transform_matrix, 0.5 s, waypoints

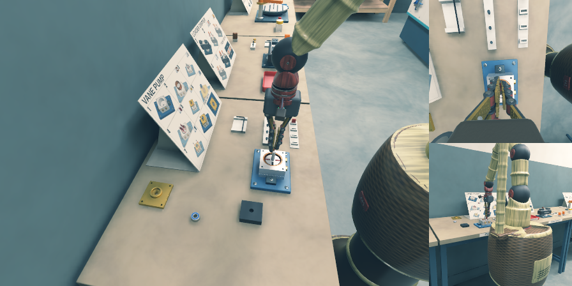R 483 -88 97, 0 0 -100, -99 11 0, 3. Camera 585 487 613, 11 -73 -67, -99 -11 -4
matrix: -0.105 -0.994 0.001 0.483 -0.994 0.105 -0.001 -0.088 0.001 -0.001 -1.000 0.097; gripper: 0.003

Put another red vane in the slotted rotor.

matrix: -0.105 -0.995 0.005 0.483 -0.995 0.105 -0.002 -0.087 0.001 -0.005 -1.000 0.073; gripper: 0.000
